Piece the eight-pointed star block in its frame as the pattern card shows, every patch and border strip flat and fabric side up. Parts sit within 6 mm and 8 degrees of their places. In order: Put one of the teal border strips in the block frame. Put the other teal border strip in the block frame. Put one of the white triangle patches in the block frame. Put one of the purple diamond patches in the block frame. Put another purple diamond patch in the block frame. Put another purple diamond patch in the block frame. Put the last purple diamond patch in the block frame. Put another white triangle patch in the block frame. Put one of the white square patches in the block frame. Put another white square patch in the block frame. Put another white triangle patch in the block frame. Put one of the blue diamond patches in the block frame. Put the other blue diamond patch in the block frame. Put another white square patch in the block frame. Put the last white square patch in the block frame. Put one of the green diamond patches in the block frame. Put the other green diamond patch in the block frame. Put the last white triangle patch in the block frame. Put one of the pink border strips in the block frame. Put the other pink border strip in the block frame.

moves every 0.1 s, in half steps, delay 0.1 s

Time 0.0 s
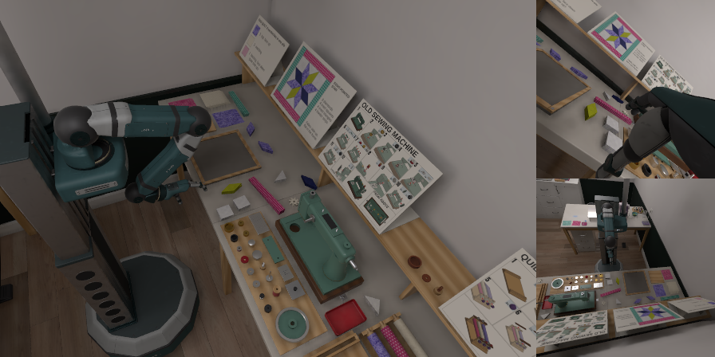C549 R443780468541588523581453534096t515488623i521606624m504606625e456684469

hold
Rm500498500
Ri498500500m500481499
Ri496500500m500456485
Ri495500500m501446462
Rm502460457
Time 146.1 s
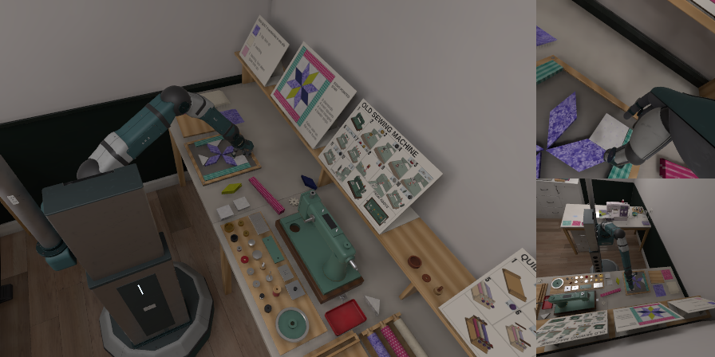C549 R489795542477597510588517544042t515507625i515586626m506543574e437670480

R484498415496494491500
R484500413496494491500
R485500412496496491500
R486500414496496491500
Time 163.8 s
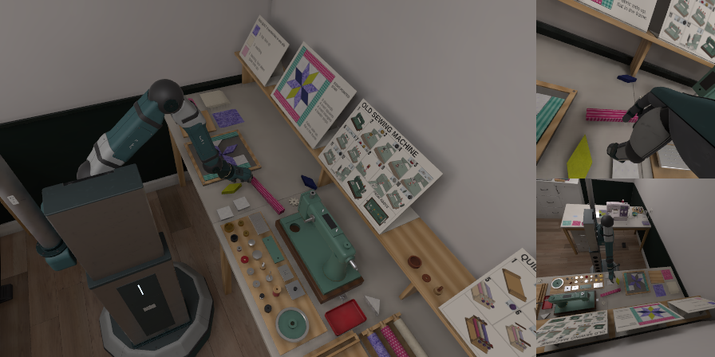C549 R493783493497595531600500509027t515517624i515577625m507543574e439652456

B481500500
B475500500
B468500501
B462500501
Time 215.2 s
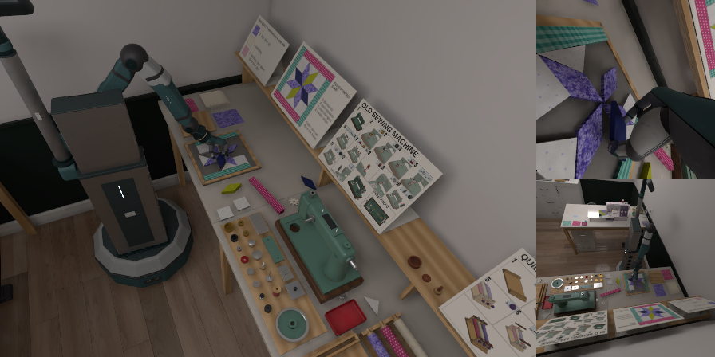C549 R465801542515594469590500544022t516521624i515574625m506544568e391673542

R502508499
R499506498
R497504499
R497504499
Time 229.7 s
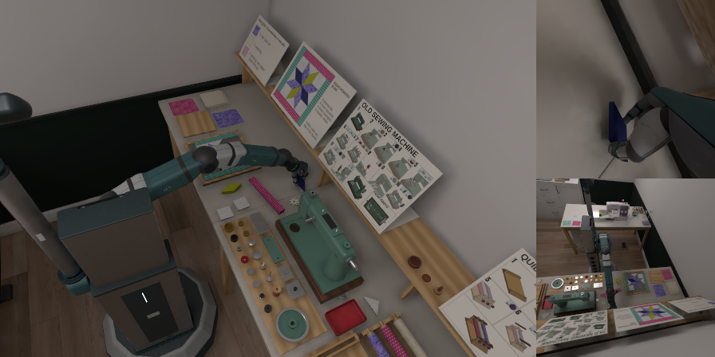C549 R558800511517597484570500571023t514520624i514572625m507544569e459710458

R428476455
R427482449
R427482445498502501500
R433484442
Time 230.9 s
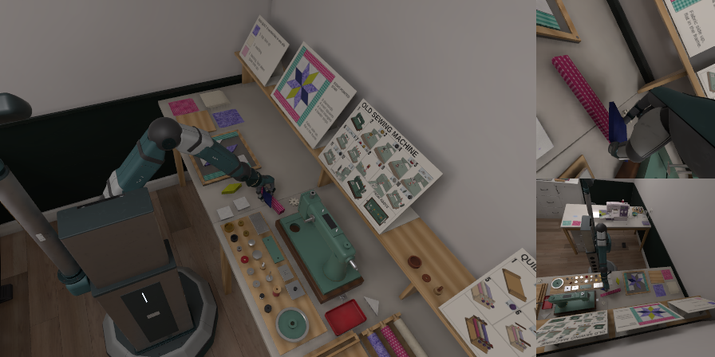C549 R519790475517597481575499566023t514520624i514572625m507544569e435672439

R496494408498516501500
R512498409498518501500
R520502412498518501500
R524502415498518501500
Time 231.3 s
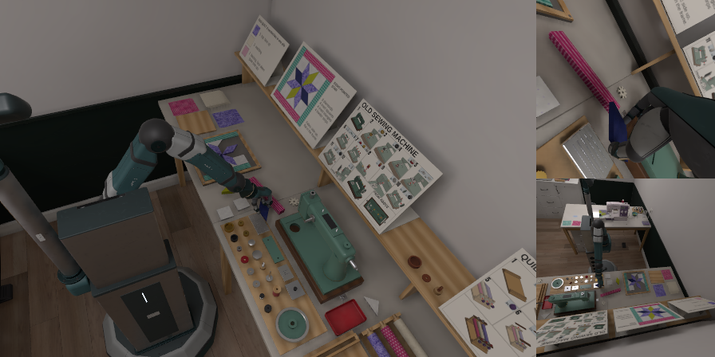C549 R518789457515597479583500556023t514520624i514572625m507544569e434670433

R524500420500518500500
R518498437500514500500
R513498455500508500500
R507498475
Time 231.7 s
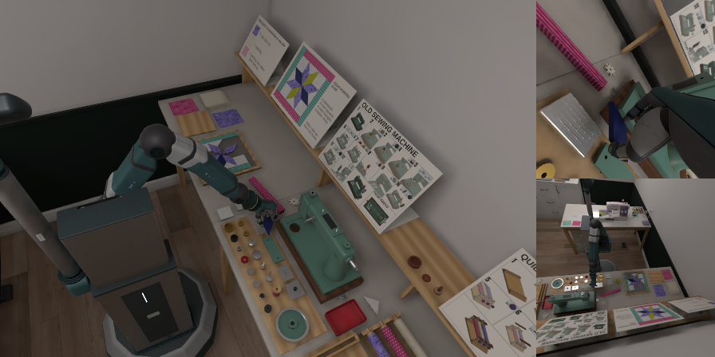C549 R522789443512597478588500547023t514520624i514572625m507544569e436670428

R504500489500502500500
R501500497
hold
hold
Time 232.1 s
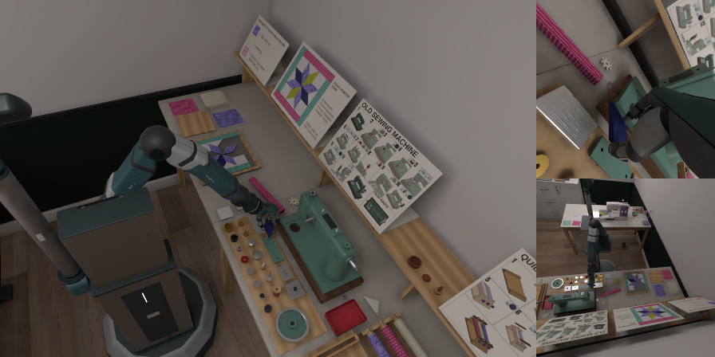C549 R523789441512597477589500546023t514520624i514572625m507544569e436670428

R501500497 B504500501
B510500500
B519500500
B527500499
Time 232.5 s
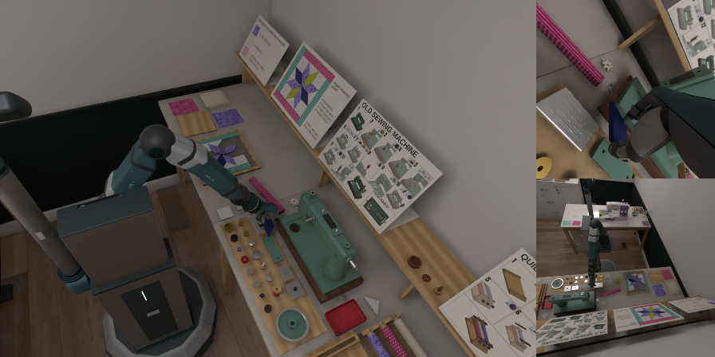C549 R521789444512597477589500546023t514520624i514572625m507544569e434670431

B535500499
B541500498
B548500498
B554500498
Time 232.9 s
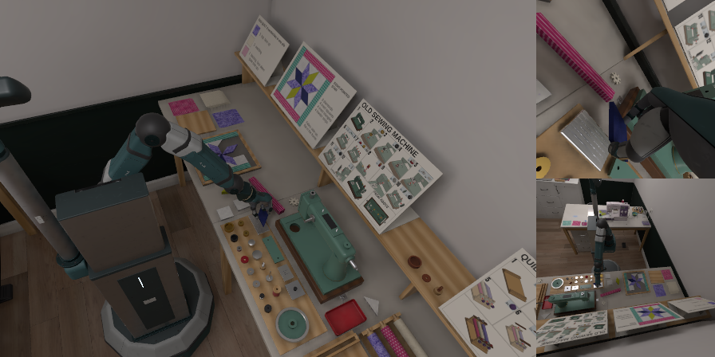C549 R515789458512597477589500545023t514520624i514572625m507544569e427670446

B560500498
B564500498
B568500498
B571500498
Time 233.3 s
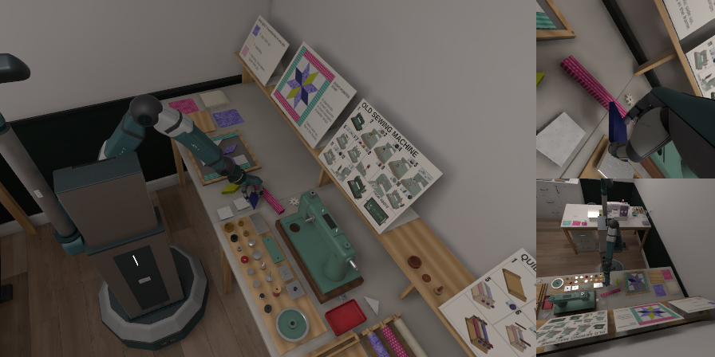C549 R504789482512597477589500545023t514520624i514572625m507544569e417670470

B574500498
B575500498
B574500498
B574500497
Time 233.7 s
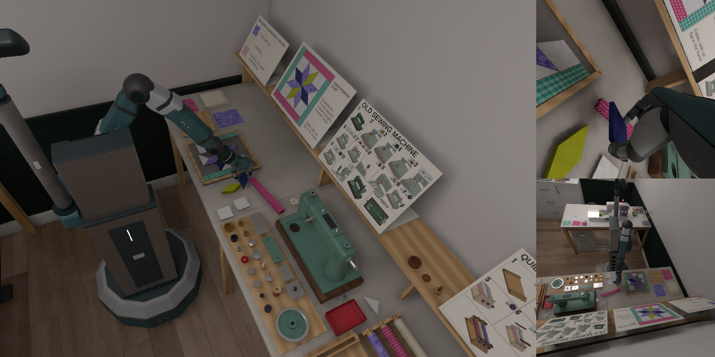C549 R491789509511597477590500545023t514520624i514572625m507544569e404670498

B573500497
B571500497
B567500498
B564500498
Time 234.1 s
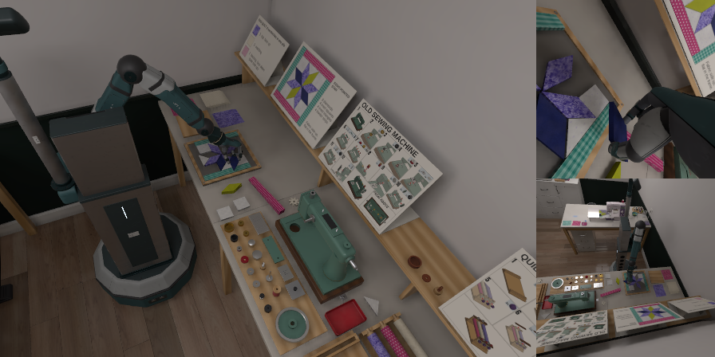C549 R480789535511597477590500544023t514520624i514572625m507544569e392670525

B559500498
B554500498
B547500499
R500500500 B541500499
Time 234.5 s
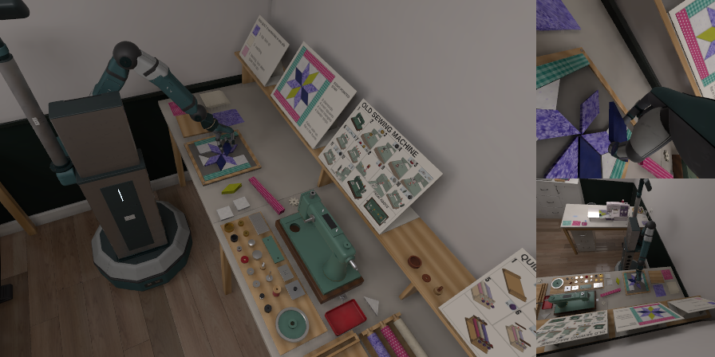C549 R471789556511597477590500543023t514520624i514572625m507544569e383670545

B534500499
B526500499
B518500500
B510500500
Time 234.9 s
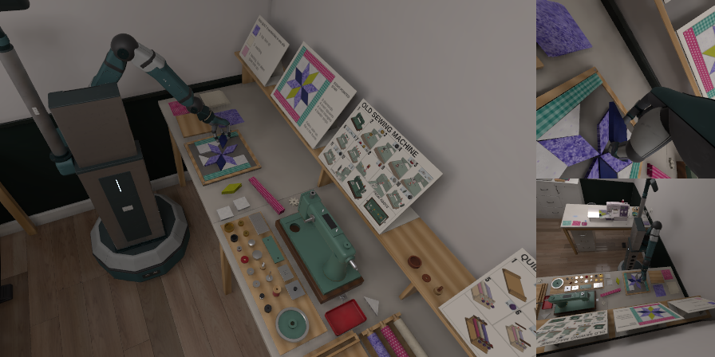C549 R466789566511597477590500543023t514520624i514572625m507544569e379670556

hold
hold
hold
hold
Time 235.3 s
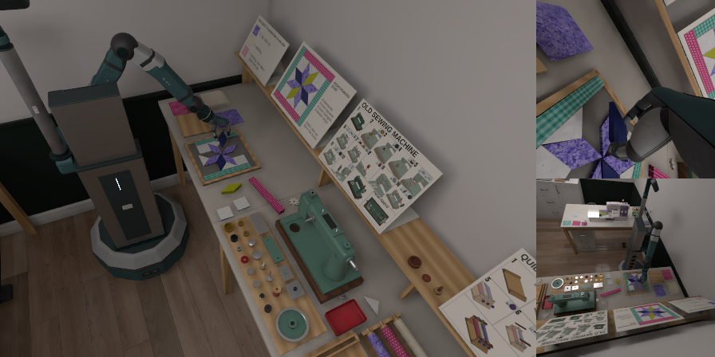C549 R466789567511597477590500543023t514520624i514572625m507544569e378670557

R499506503
R501516502
R500528504
R498534505
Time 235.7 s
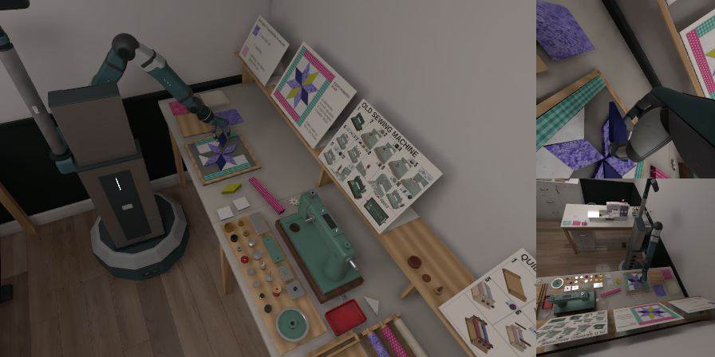C549 R466792567511597477590500543023t514520624i514572625m507544569e380672557

R498536505
R500534504
R502526504
R500518500
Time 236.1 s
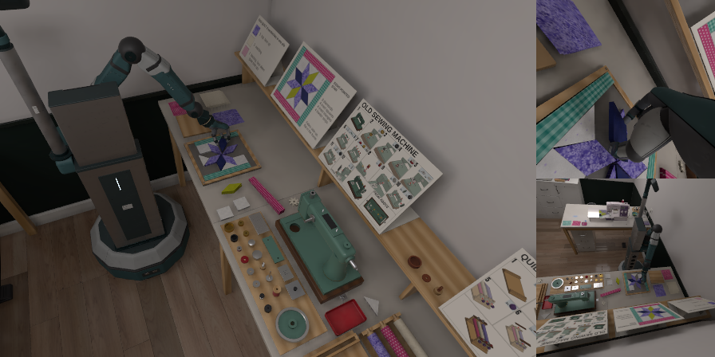C549 R466799568511597477590500544023t514520624i514572625m507544569e385675558

R499510498
R499508498
R500506500
R501506502
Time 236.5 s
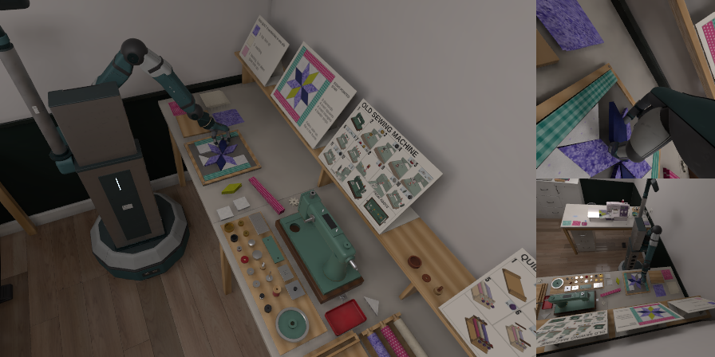C549 R466801568511597477590500544023t514520624i514572625m507544569e386676558

R498506501
R498506501
R500506500
hold
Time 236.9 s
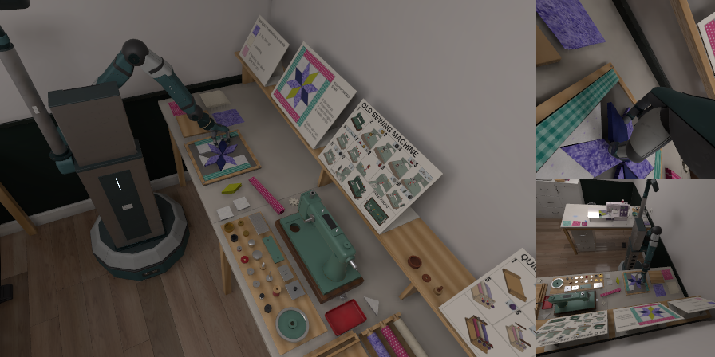C549 R466802568511597477590500544023t514520624i514572625m507544569e387677558

R500502500
hold
hold
R500502500501502502500
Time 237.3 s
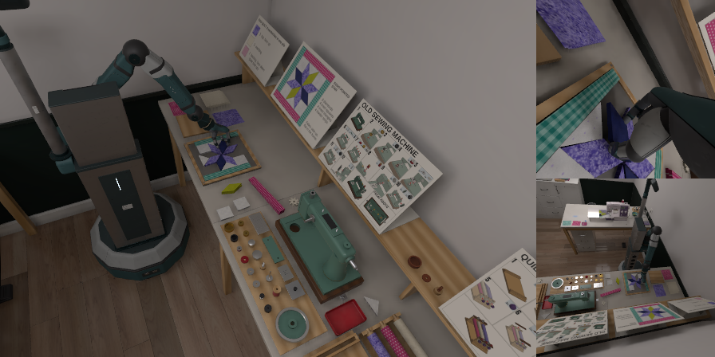C549 R466802568511597477590500544023t514520624i514572625m507544569e387677558

hold
R499502503
R498502505
R498502505
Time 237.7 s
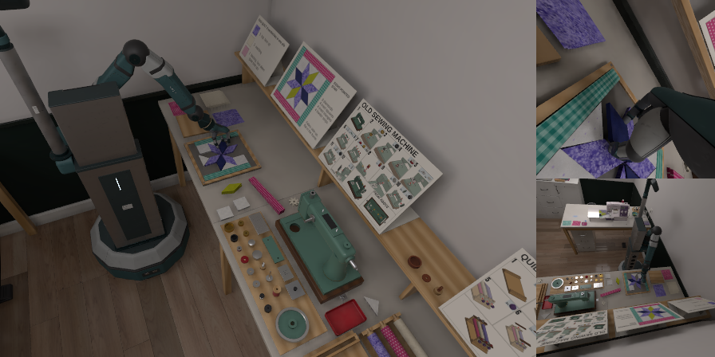C549 R465803569510597478590500543023t514520624i514572625m507544569e387677558

R498500505502500499500
R498500505
R498500505
R500500504501502502500
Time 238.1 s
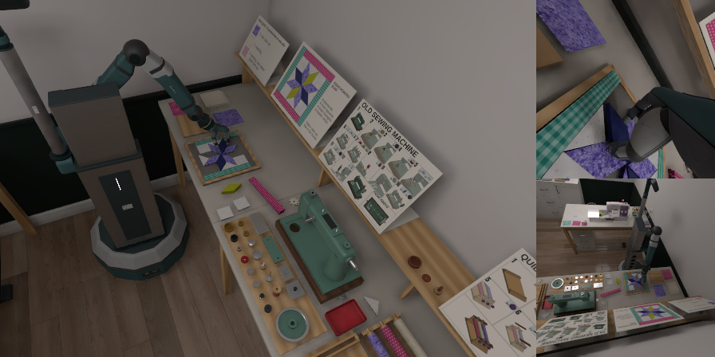C549 R465803570511597478590500543023t514520624i514572625m507544569e387677559

hold
hold
R498500501500500500500
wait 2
R502500499
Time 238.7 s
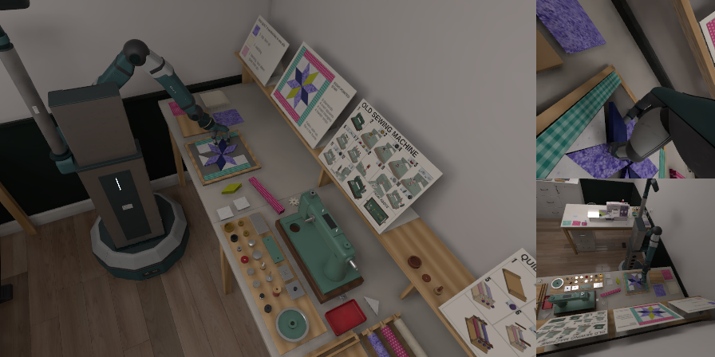C549 R465803570510597479591500542023t514520624i514572625m507544569e387677559

hold
R501500497
R501498497
R501498497
hold
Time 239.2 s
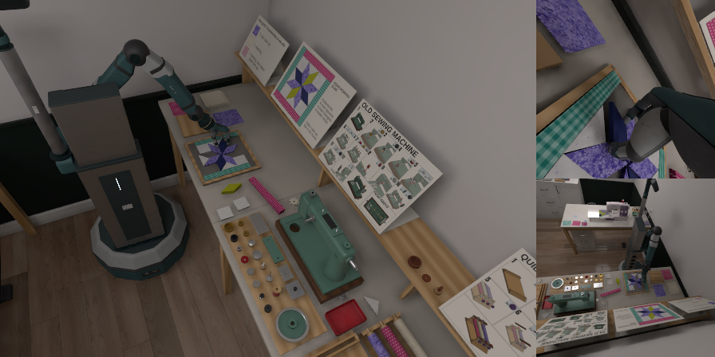C549 R465803570510597479591500542023t514520624i514572625m507544569e387677559

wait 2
Rt501502500i501497500
Rt499500500i500499500
Rt500498500i500502500
Rt500496500i500504500
Rt500497500
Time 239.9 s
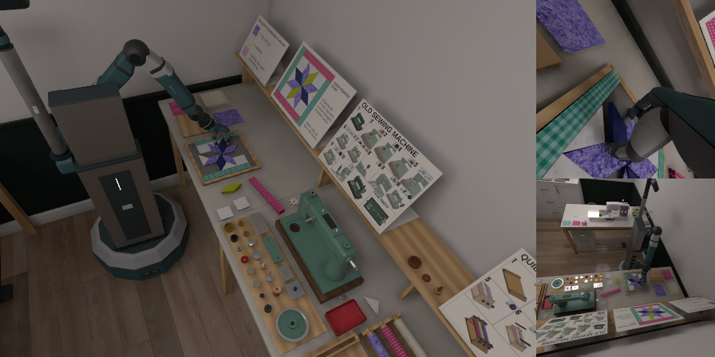C549 R465803570510597479591500542025t514518624i515574625m507544569e387677559

Rt500499500m500500501
Ri500501500m500500503
Rm500500504
hold
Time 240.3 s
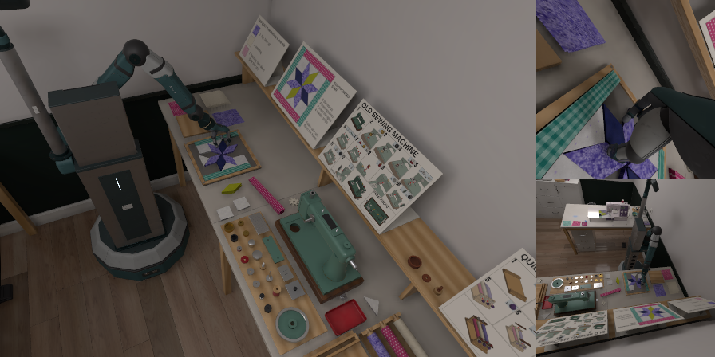C549 R465803570510597479591500542028t514517624i515577625m507543571e387677559

Rt501500500m500500502
hold
hold
R500484500
R497468503t500494500i500506500
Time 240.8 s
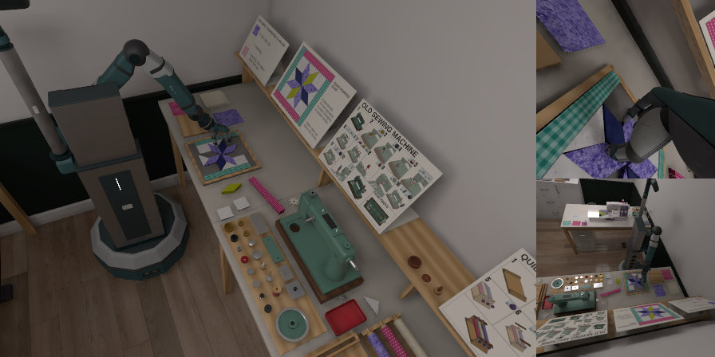C549 R465802570510597479591500542028t515517624i515577625m507543574e387677559

R481454511500498500500t500488500i500512500
R461452520502496499500
R446460526503494501500
R442472528501494502500
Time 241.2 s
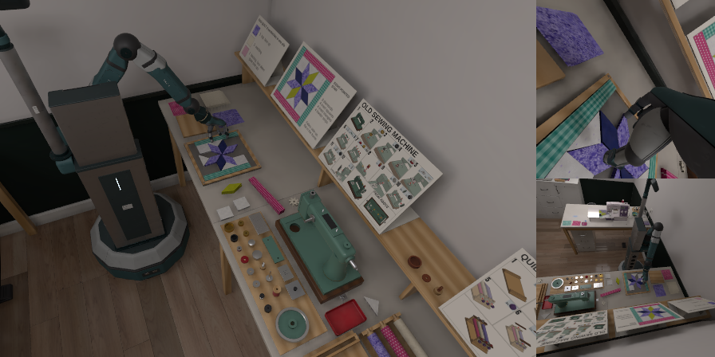C549 R458793573511597480590500544045t515505624i515588625m507543574e377670559

R453482523501494502500
R466486517
R481492511
hold
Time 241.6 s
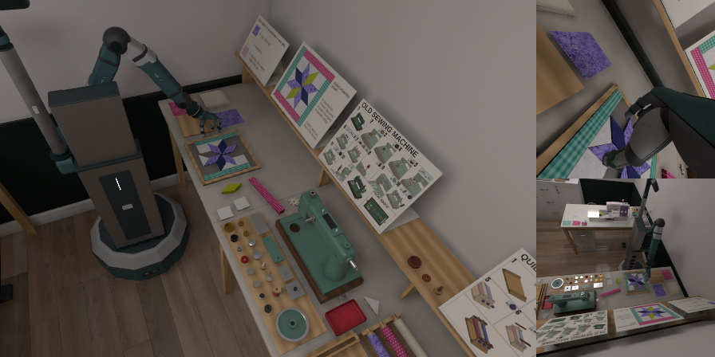C549 R451789577511598481588500547046t515505624i515589625m507543574e371666559

hold
hold
R498500501500500500500 B498500499
B491500499
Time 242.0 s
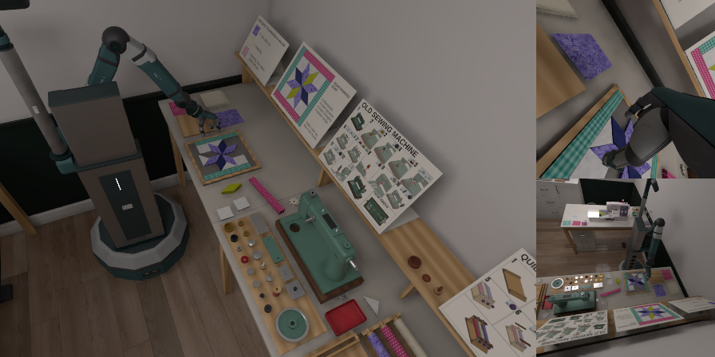C549 R451790577510598481588500547046t515505624i515589625m507543574e371666559

R500500500 B482500500
B471500501
B462500501
B453500501
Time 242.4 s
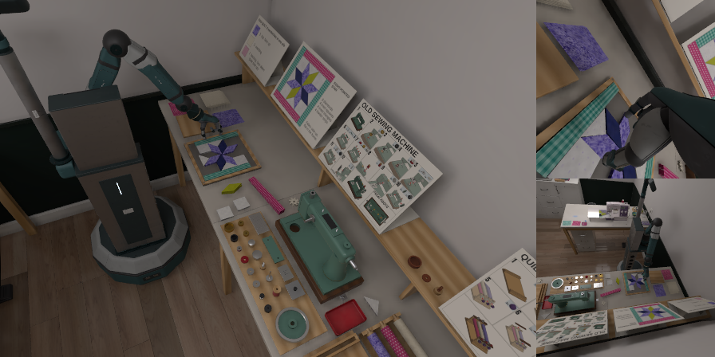C549 R455790567510598481588500547046t515505624i515589625m507543574e375666549

B446500501
B439500501
B434500501
B431500501
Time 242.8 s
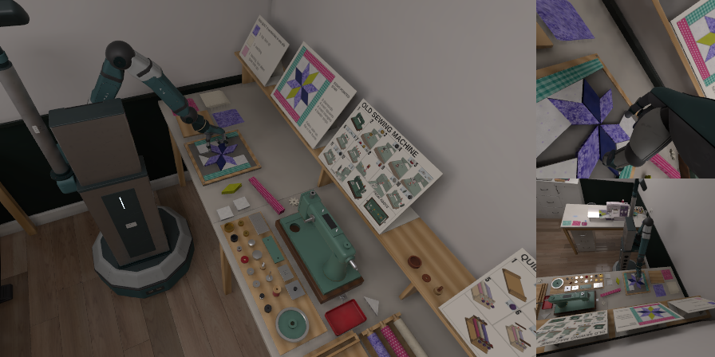C549 R465790544510598481588500547046t515505624i515589625m507543574e385666527

B429500501
B428500501
B429500501
B432500501
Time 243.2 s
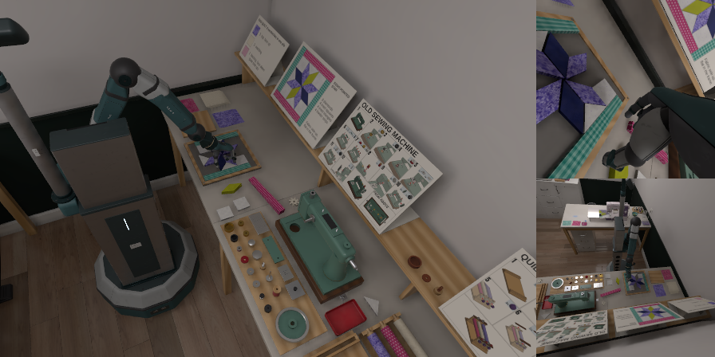C549 R476790517510598481588500547046t515505624i515589625m507543574e397666500

B435500501
B440500501
B447500501
B455500501
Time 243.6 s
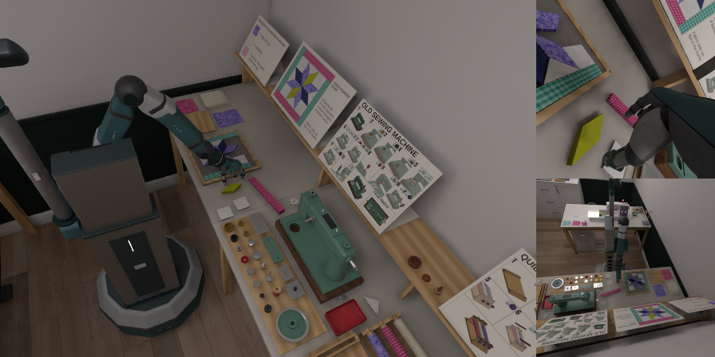C549 R486790494510598481588500548046t515505624i515589625m507543574e407666477

B463500500
B472500500
B483500500
B493500500
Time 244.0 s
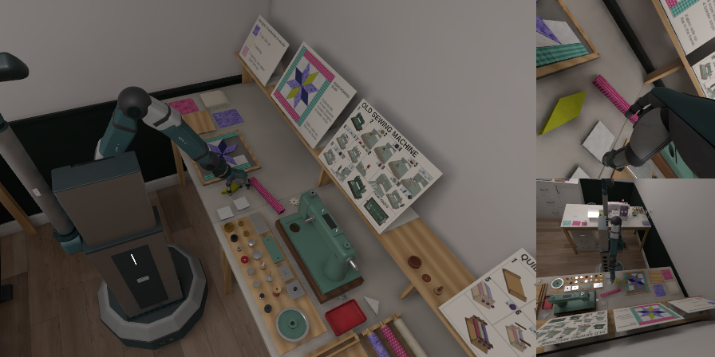C549 R491790483510598481588500548046t515505624i515589625m507543574e411666465

hold
hold
hold
R502510499
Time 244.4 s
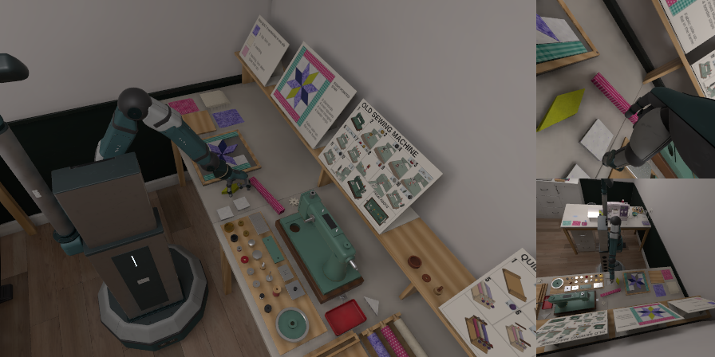C549 R491790483510598481588500548046t515505624i515589625m507543574e412666465

R503524497
R507538495
R508546494499500498500
R508552494
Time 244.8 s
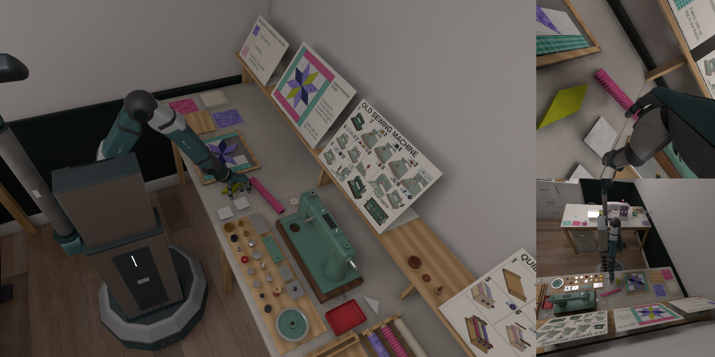C549 R492797482511597480588500548046t515505624i515589625m507543574e418670466

R506550493497500499500
R505538496
R502526499
R500514500500500500500
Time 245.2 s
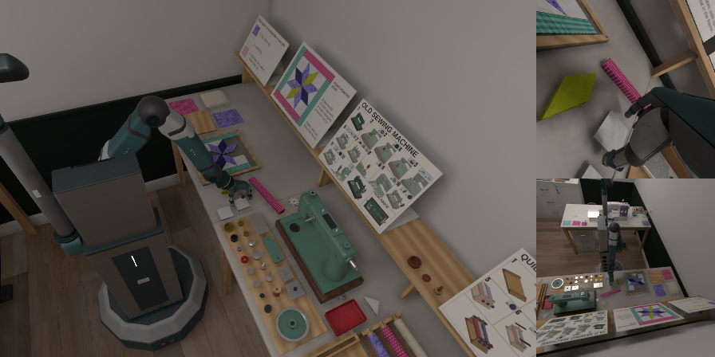C549 R493805481511597480588500548046t515505624i515589625m507543574e424675467

R500508500
R500506500
R500508500
R500506500
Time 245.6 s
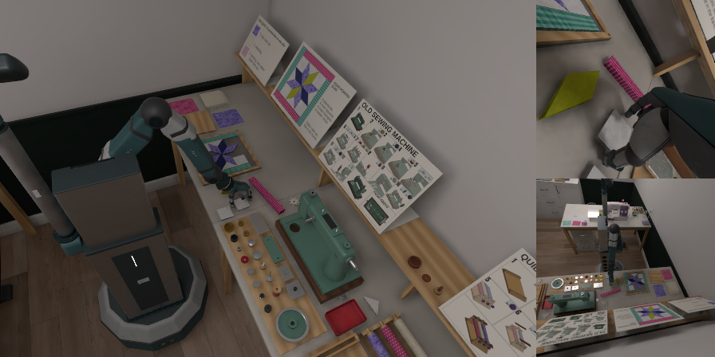C549 R494807481511597480588500548046t515505624i515589625m507543574e426676467

R500504500
hold
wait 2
R500502500
R500504500t500506500i500496500
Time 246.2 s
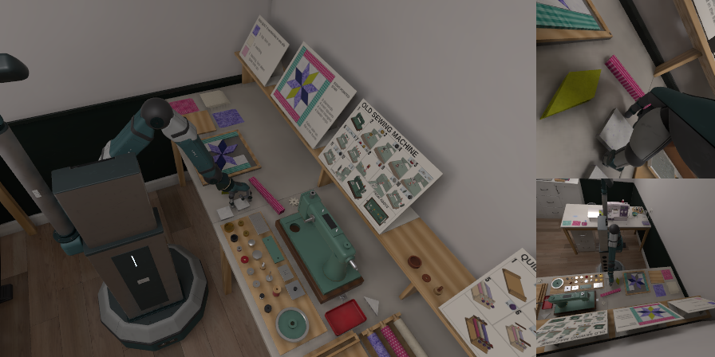C549 R494807481511597480588500548046t515505624i515589625m507543574e426676467

hold
Ri500496500
Rt500505500i500495500
hold
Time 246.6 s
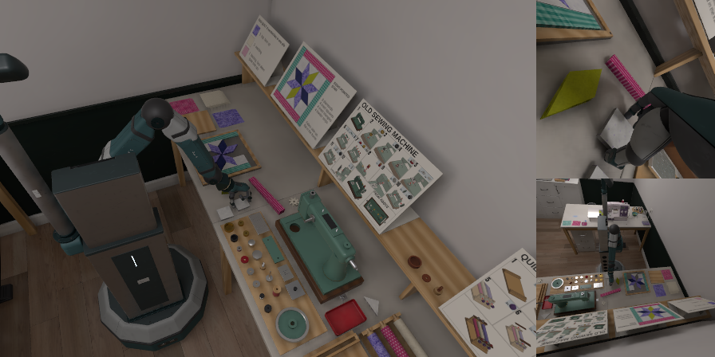C549 R494808481511597480588500548039t515510624i515584625m507543574e426676467

Rt500504500i500495500
Rt501500500i501499500
Rt501503500i501496500m500500499
Rm500500497
hold
R500498500t500504500i500496500m500500497
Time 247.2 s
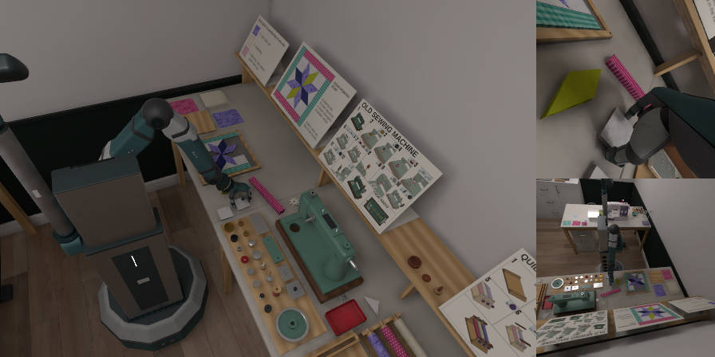C549 R494807481511597480588500548036t515511624i515582625m507543571e426676467

R500496500
R500494500
R497490499
R497480499m500500499
